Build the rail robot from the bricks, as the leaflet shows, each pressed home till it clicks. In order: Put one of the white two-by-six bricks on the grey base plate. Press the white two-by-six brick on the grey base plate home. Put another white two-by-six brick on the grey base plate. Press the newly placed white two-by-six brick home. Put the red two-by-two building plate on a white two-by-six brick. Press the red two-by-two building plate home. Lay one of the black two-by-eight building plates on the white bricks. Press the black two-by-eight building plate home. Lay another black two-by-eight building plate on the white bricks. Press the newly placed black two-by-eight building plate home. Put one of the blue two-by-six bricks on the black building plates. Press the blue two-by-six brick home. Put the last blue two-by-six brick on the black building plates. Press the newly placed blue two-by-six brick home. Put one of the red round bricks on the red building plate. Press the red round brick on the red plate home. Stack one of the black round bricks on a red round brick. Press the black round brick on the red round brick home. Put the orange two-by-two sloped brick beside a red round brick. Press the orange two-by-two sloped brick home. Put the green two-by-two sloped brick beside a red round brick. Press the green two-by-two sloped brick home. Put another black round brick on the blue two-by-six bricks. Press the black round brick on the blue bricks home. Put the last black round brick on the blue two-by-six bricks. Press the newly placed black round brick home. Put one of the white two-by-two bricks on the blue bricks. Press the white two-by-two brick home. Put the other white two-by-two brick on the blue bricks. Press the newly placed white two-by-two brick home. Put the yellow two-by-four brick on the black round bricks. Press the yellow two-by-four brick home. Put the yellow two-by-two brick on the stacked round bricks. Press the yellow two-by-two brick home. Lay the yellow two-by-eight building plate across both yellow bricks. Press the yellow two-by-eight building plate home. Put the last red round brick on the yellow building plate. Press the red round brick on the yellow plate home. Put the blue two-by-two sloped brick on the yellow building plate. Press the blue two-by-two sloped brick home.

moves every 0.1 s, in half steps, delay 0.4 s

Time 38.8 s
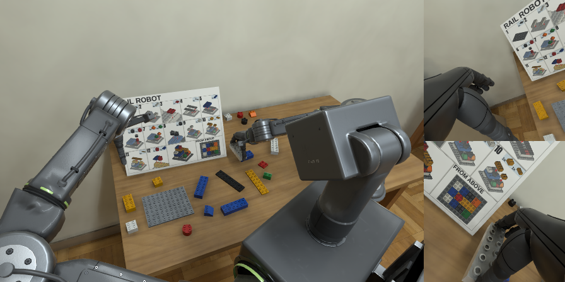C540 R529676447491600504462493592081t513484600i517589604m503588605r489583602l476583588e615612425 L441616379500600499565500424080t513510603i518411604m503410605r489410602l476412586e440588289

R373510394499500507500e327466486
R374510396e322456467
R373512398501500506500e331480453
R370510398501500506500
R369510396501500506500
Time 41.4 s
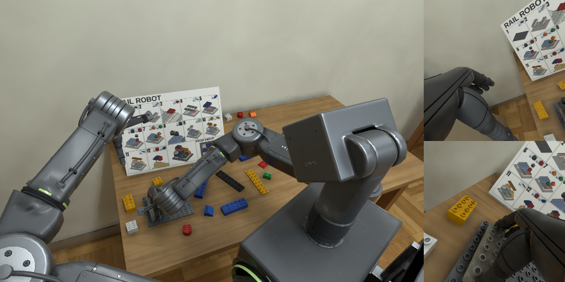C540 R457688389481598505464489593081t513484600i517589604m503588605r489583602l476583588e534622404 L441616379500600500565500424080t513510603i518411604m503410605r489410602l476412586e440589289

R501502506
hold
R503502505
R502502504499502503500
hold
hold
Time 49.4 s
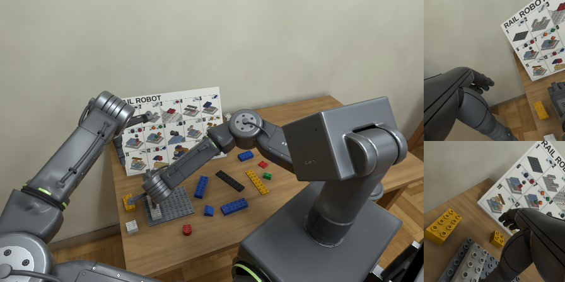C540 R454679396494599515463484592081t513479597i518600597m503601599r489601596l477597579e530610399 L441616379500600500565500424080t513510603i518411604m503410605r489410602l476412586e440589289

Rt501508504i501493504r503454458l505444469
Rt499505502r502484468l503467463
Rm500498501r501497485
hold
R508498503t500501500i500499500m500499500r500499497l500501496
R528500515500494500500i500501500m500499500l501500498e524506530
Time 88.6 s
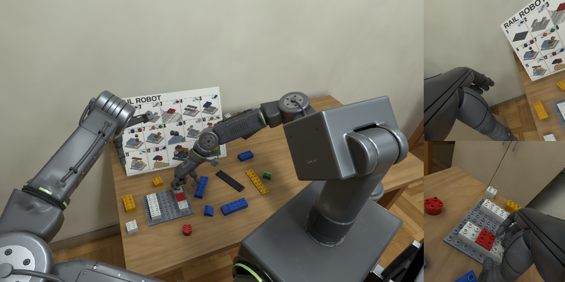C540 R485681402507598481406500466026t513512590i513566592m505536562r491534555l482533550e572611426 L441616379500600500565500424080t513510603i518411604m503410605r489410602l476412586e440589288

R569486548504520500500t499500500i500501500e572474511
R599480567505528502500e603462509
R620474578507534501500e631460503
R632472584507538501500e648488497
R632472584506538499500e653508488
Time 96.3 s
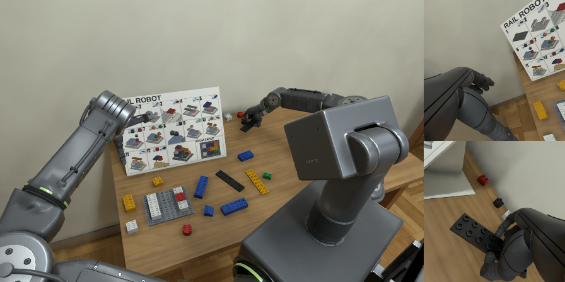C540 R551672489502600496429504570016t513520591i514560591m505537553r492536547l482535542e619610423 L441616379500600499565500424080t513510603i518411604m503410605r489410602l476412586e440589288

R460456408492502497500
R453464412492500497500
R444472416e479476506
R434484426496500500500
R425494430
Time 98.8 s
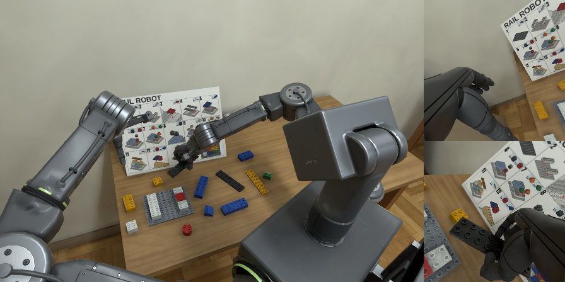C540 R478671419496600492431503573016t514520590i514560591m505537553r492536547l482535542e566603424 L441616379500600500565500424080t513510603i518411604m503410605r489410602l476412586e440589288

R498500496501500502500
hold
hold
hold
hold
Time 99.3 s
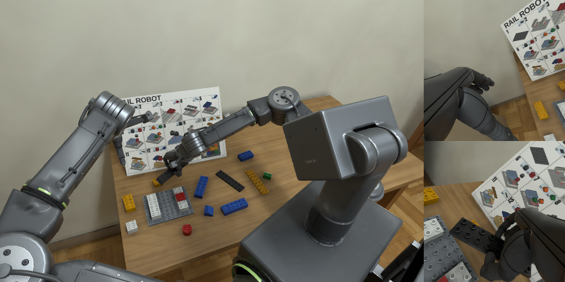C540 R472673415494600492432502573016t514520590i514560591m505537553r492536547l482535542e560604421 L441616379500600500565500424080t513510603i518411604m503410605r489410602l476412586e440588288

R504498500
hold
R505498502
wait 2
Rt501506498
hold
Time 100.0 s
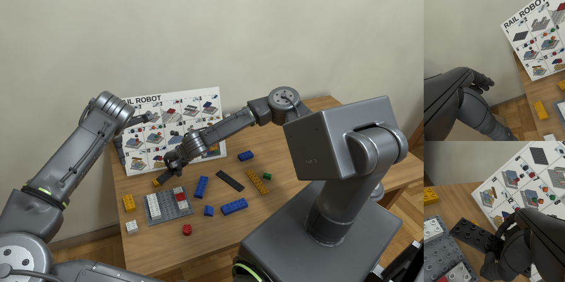C540 R472673415494600492432502573016t514520590i514560591m505537553r492536547l482535542e560604421 L441616379500600500565500424080t513510603i518411604m503410605r489410602l476412586e440588288

hold
B499502496
B497506483
B494513466
R503498496 B491519450
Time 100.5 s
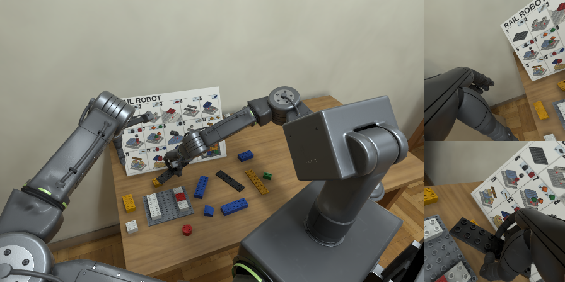C540 R472673415494600492432502573016t514520590i514559591m505537553r492536547l482535542e560604421 L441616379500600500565500424080t513510603i518411604m503410605r489410602l476412586e440588288

B488524438
B488526433
B488525434
B489522440
B491518452
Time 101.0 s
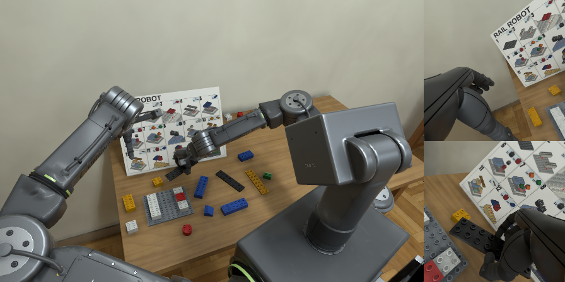C540 R484673419493600493442502582016t514520590i514559591m505537553r492536547l482535542e573604413 L449616387500600499554500416080t513510603i518411604m503410605r489410602l476412586e435588298

B495512469
B498505487
hold
hold
hold
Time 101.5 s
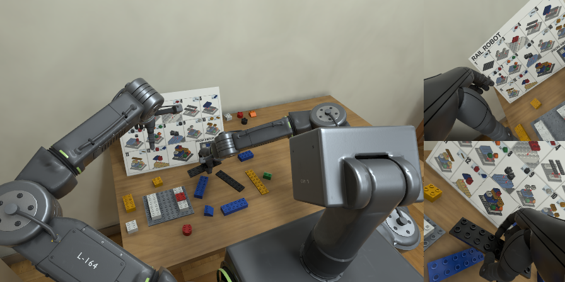C540 R502673421492600495459501591016t514520590i514559591m505537553r492536547l482535542e588604399 L461616397500600500537500407080t513510603i518411604m503410605r489410602l476412586e431588312

hold
hold
hold
hold
R487502493499500503500
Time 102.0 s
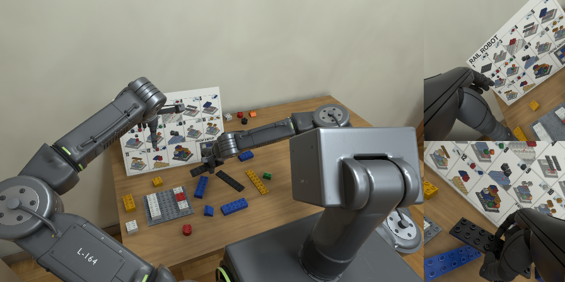C540 R503673421492600495459502591016t514520590i514559591m505537553r492536547l482535542e588604399 L462616397500600500536500407080t513510603i518411604m503410605r489410602l476412586e431588312

R472506485497502504500
R452508475496502506500
R439510468496504509500
R430510464494504510500e443520493
R427510461493504513500e439520490
R422512461493504513500e433522487
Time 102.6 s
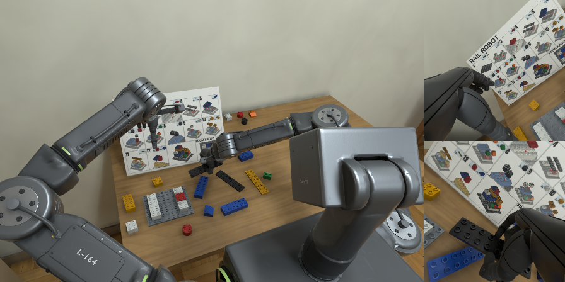C540 R500674420491599494460502592016t514520590i514559591m505537553r492536547l482535542e585605399 L462616397500600500536500407080t513510603i518411604m503410605r489410602l476412586e431588312

R419514460493504513500e431524483
R419514460495504512500e427530481
R419512460495504512500e433530478
R427512465495504512500e437534478
R436516472494504510500e446532478
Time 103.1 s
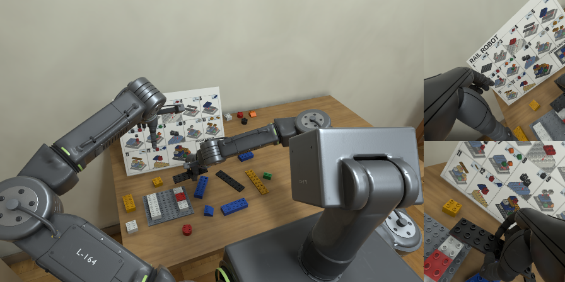C540 R484676412484598489462504593016t514520590i514559591m505537553r492536547l482535542e572609396 L461616397500600500536500407080t513510603i518411604m503410605r489410602l476412586e431588312

R455522478496502509500e462528483
R474526484
R490528489
R497524495e494528496
Re495524498
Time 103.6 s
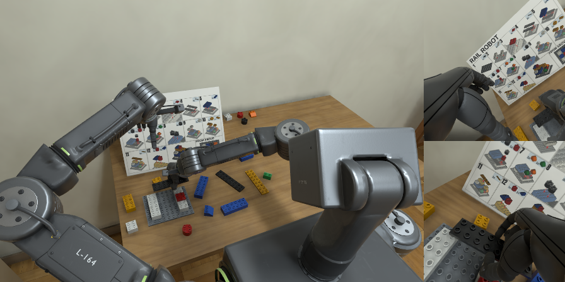C540 R468680405477596485465506593016t514520590i514559591m505537553r492536547l482535542e560615392 L461616397500600500536500407080t513510603i518411604m503410605r489410602l476412586e431589312

hold
hold
hold
R504506494500500504500
R505512488498500510500
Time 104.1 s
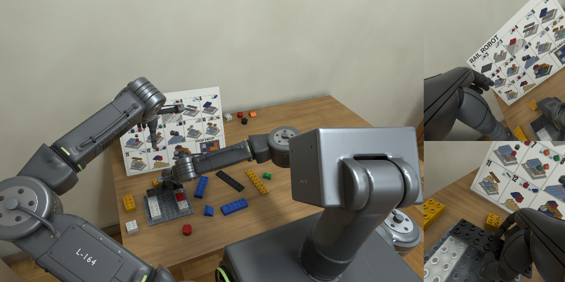C540 R465684404475596485465506593016t514520590i514559591m505537553r492536547l482535542e558620391 L461616397500600500536500407080t513510603i518411604m503410605r489410602l476412586e431588312

R506516486
R505512488
R504508491
R502504495
R503502496
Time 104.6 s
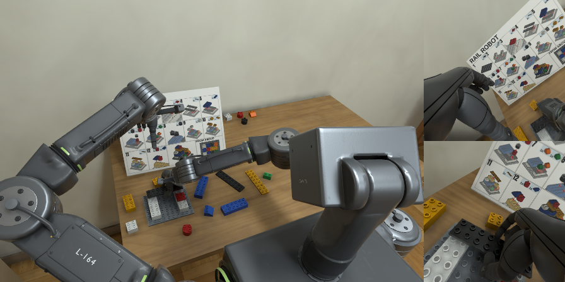C540 R465686403472595484464505593016t514520590i514559591m505537553r492536547l482535542e560621392 L461616397500600500536500407080t513510603i518411604m503410605r489410602l476412586e431588312

R502502499
R502500499
R499500498t501508498i501492497
hold
R501500497
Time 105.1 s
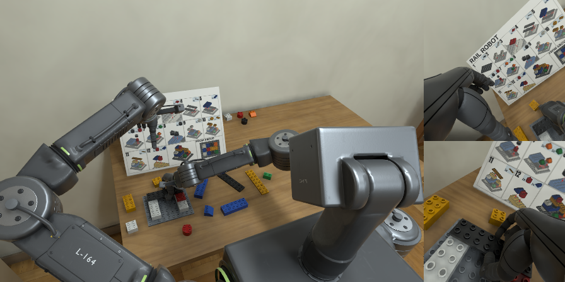C540 R466688401471594484464505593016t514520590i514559591m505537553r492536547l482535542e560622392 L461616397500600500536500407080t513510603i518411604m503410605r489410602l476412586e431588312

R504500498
R505500497
R506500499
R507500501
R505500502
R502500504
R500502500
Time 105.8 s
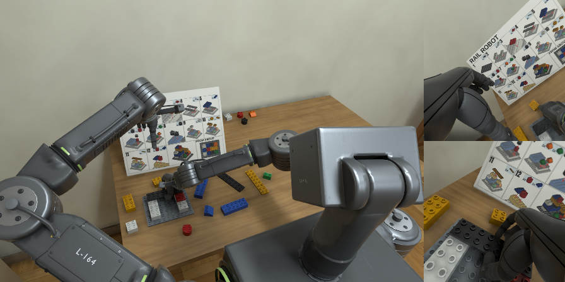C540 R465688401471594484464505593016t514520591i514559591m505537553r492536547l482535542e560622392 L461616397500600500536500407080t513510603i518411604m503410605r489410602l476412586e431588312

R499504498
R501506497
hold
R501506497
hold
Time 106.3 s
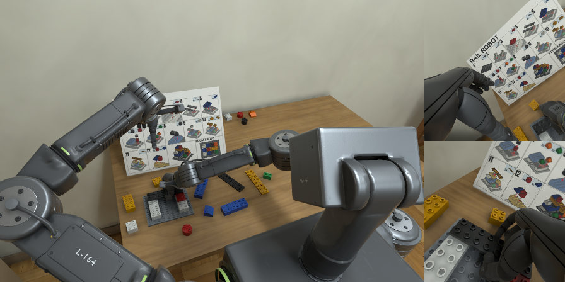C540 R466688402471594484464505593016t515519591i514559591m505537553r492536547l482535542e560623392 L462616397500600500536500407080t513510603i518411604m503410605r489410602l476412586e431588312

hold
R501502497t500504499i501496499
Rt500500501i500499500
R501500497t500499500i500501500
Rt500498500i500502500
R502498499t500497500i500502500
R502494499t499496500i499503500
R504482500t499495500i499505500m500499503r500499503l500499503
R504470504502500499500i499504500m500500505l500499502
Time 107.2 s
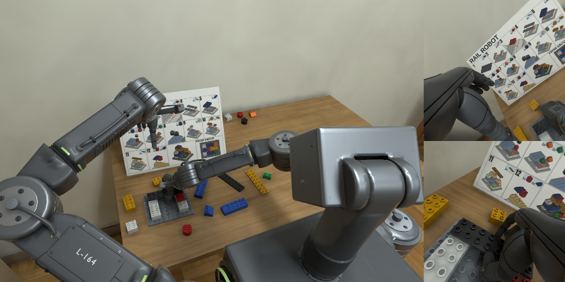C540 R466688401471594484464505593018t515518590i514561591m505537553r492536547l482535542e560623392 L461616397500600500536500407080t513510603i518411604m503410605r489410602l476412586e431588312

R503472528511502490500m500500505r500498506l501498505
R498484550519504479500m500500505r500499503l500499502e472502485
R496494549517504480500m500500505l501498503e471512483
R496502531r500500502l501499502e480522488
R499506512m500500502r500500503l501499502e490524494
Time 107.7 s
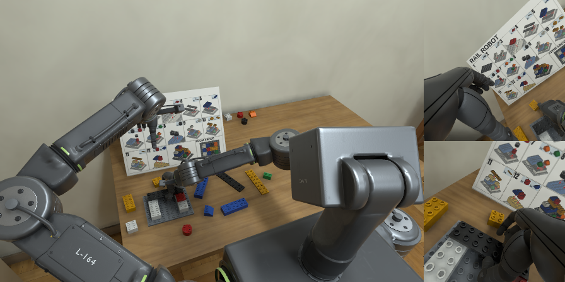C540 R466685403472595485465504593026t514513590i513566591m505537557r492535550l482534545e560621392 L461616397500600500536500407080t513510603i518411604m503410605r489410602l476412586e431588312

R502510504r500500502e498526496
R502514499r500500502l500500501e498528496
R503520496e498530496
R503526496e500534496
R504532498l500501501e502536495
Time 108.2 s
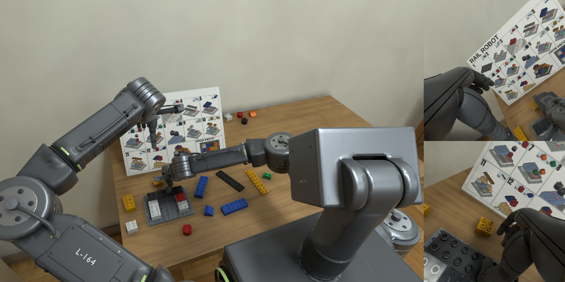C540 R465685410480598493466500594026t514513590i513566591m505537562r492534554l483532549e556624390 L461616397500600500536500407080t513510603i518411604m503410605r489410602l476412586e431588312

R502532499e499536494
R500526500e499532494
R500512500t499497502e503528496
R499498498e504524498
R501492493t498496502e504516500
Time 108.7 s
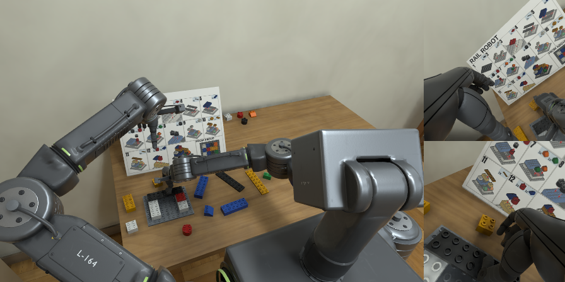C540 R465687409480598492466501594024t515515589i513566591m505537562r492534555l482533550e557629389 L462616397500600500536500407080t513510603i518411604m503410605r489410602l476412586e431588312

R504490487t497496502
R507492483t498497501
R509498482
R506508490t501501499
R504520496t501502499
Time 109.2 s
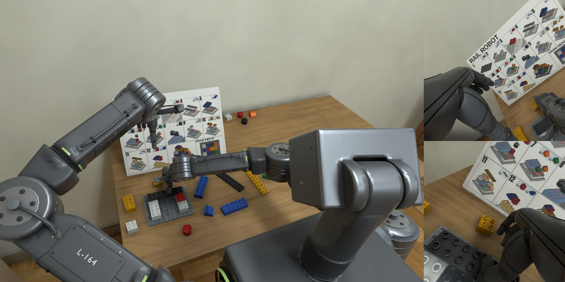C540 R465686409481598492467501594026t513512591i513566591m505537562r492534555l482533550e558632389 L461616398500600499536499407080t513510603i518411604m503410605r489410602l476412586e431589312

R502526499
R503530501t501501500e501526493
R501530502
R500526504
R497516504502500499500
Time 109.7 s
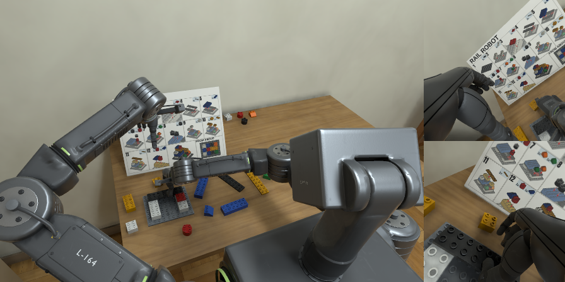C540 R466686407480598493466500594026t513513590i513566591m505537562r492534555l482533550e559633390 L462616397500600500536500407080t513510603i518411604m503410605r489410602l476412586e431588312

R497500504t499498501e498492501
R499484498e500480504
R504470487t499499501
R513464464t499499501
R522466446t499500500
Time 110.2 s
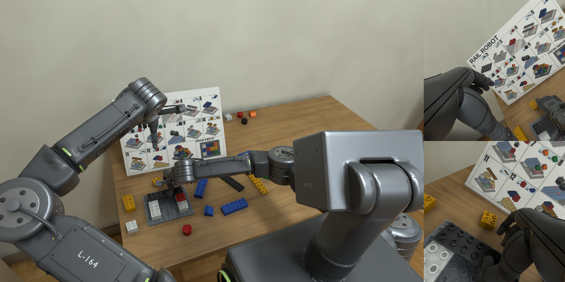C540 R466687407480598492466501594025t514513590i513566591m505537562r492534555l482533550e559634389 L462616397500600500536500407080t513510603i518411604m503410605r489410602l476412586e431589312

R523478439t500501500e509478509
R520488445e501472506
R513494464e500474504
hold
R505498493
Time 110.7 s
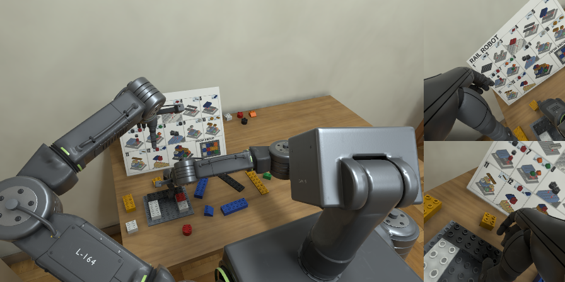C540 R468681400480598493466499594026t513512591i513566591m505537562r492534555l482533550e561630391 L461616397500600500536500407080t513510603i518411604m503410605r489410602l476412586e431588312

hold
hold
hold
Lm500501500
Li498500500m500513500r500507501l500501501
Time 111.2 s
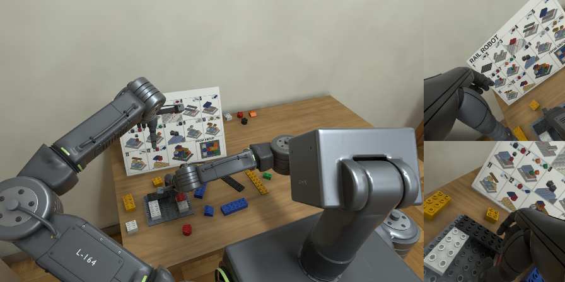C540 R470681395480598493466500594026t513513591i513566591m505537562r492534555l482533550e561627392 L461616397500600500536500407080t513510603i518411604m503410605r489410602l476412586e431588312

Li497500500m500540488r500532497l501517506
Li496500500m501546471r501553476l505544499
Li497500500m502535461r502546460l506553476
Lm502515469r501523459l504535460
Li499500500
Lr500500493l500500485
Lr501500498l501500498
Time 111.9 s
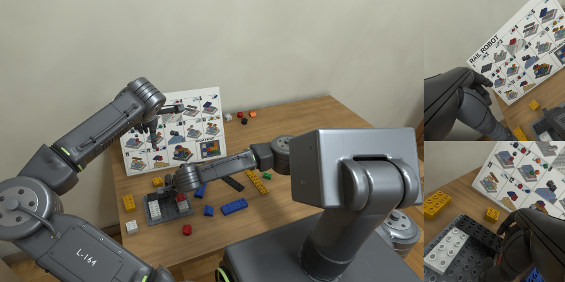C540 R470681395480598493466500594026t513513591i513566591m505537562r492534555l482533550e561627392 L461616397500600500536500407063t513510603i514411604m504459578r491462581l481456585e431588312

R514494506500498500500 Lr501500498l501500498
R534482523502494499500
R560468544503488496500
R583454563504484494500e587460535 Ll500500499
R601446577504480491500 L515508504500506500500t500497501i500503501e503498505
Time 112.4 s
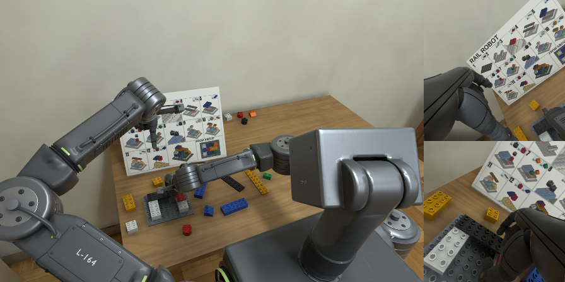C540 R470681396480598493466500594026t513513591i513566591m505537562r492534555l482533550e561627392 L461616397500600500536500407061t513511603i513411604m505463563r492466557l482468552e431588312

R611442587504478491500 L537528511500516500500t500492502i500508502m500500498r499500498l500500498e509488509
R614440588506478490500 L561556523500528500500t500496501i500504501m500501500r499500500l500499500e517480521
R611442587504478491500 L583586536500540500500t500489502i500511502m500500499r500500499l500500499e523488537
R612442585504478491500 L599606544500548500500t500499500i500501500m500500501r500500501l500500501e524512557
R616442587504476491500 L606616545500554500500t500495501i500505501e525534572
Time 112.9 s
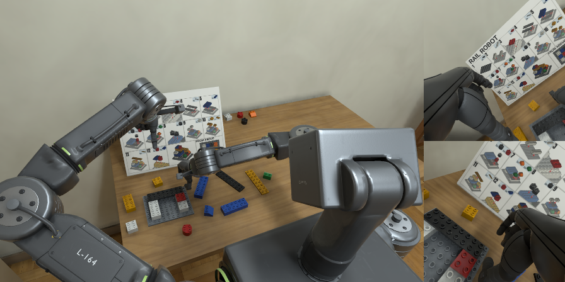C540 R487672409485599494456499590026t513513591i513566591m505537562r492534555l482533550e580619399 L463618398500600500533500406056t513508604i513414605m505463562r492466555l482467550e431588313

R618442588506476490500 L610618545502556499500t500488501i500512501m500500498r500499498l500500499e529546580
R618442588506478490500 L615616545502556499500t500500498i500501495m499500500r500499500l501500500
R616442587506478490500 L615616545502556499500t500502496i500498494r500500501l501500500
R612442589504478491500 L614616544502556499500t500503493i500495493m500500501l500500501
R601448581505480493500 L610616545501556497500t500499493i500501493
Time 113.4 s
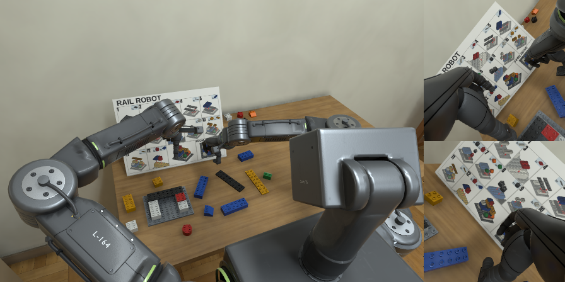C540 R510660427492600496441499581026t513513591i513566591m505537562r492534555l482533550e603612399 L482638407499600499501499400042t513498606i513424607m505463562r492466555l482467550e436590324

R585456567504484494500 L609616544501556497500t500497493i500503494e566574581
R560468544504488496500 L610616545503556496500t500496493i500504494
L610618545504554498500t500495494i500504495
L599608542504550498500t500495495i500505496
R502496499 L580588534504542498500t500496497
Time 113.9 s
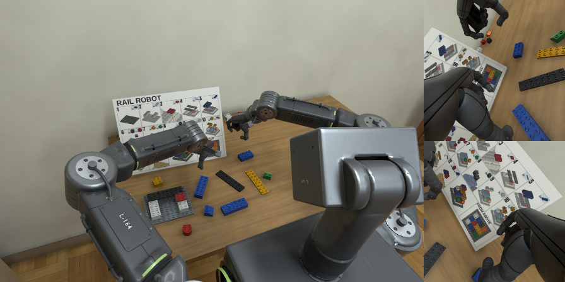C540 R533649445498600499430500571026t513513591i513566591m505537562r492534555l482533550e618609396 L505663417499600498461498408039t513496598i513427597m505463562r492466556l482467550e447603342

R499498498 L554558522504528498500t500495499i500504499r500500499l500500499
L528530511502516499500t500490498i501509498m500500497r500500497l501500498
Lt500499500i500500501m500500501r500500499l501500500
L501502497i500497501m500500501r500500501l500500501
Ll500500501
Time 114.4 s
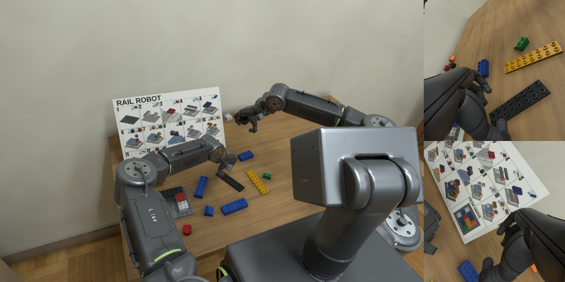C540 R537647449499600500428500569026t513513591i513566591m505537562r492534555l482533550e620609395 L524683426499600499433499426029t513489591i513433591m505463562r492466556l482467550e462620354

hold
hold
hold
R498498496
R496498496 L498496496
hold
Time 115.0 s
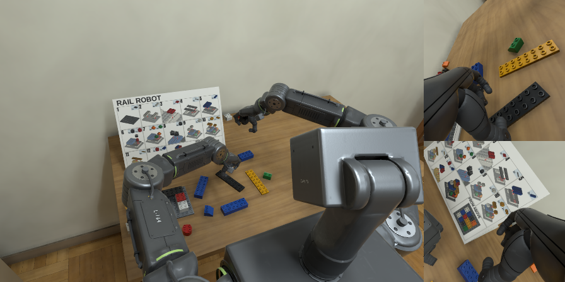C540 R537647449499600500428500569026t513513591i513566591m505537562r492534555l482533550e620609395 L526685426500600500431500428027t513488591i513433592m505463562r492466556l482467550e464622354

hold
L500498496
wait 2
L500512496
L499526494
L499540494
L499546494e511524504
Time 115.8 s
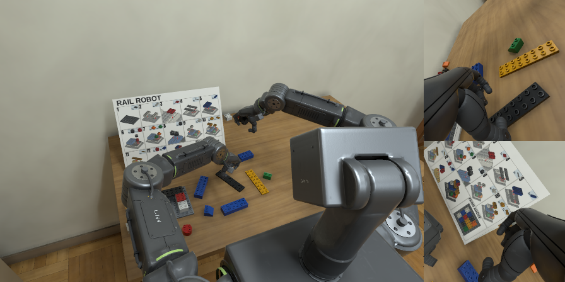C540 R537647449499600500428500569026t513513591i513566591m505537562r492534555l482533550e619609396 L526684426500600500431500428027t513488591i513433592m505463562r492466556l482467550e463622354

L499548494
L500542496
L500528496
L500516496
hold
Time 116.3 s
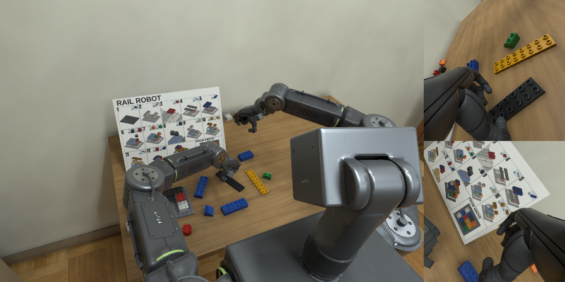C540 R537647449499600500428500569026t513513591i513566591m505537562r492534555l482533550e619609396 L526691425500600500431499428028t513488591i513433592m505463562r492466556l482467550e464626354

hold
Lt500501500
Lt501494500i501505501
Lt501489500i501511501
Lt501488500i501512501
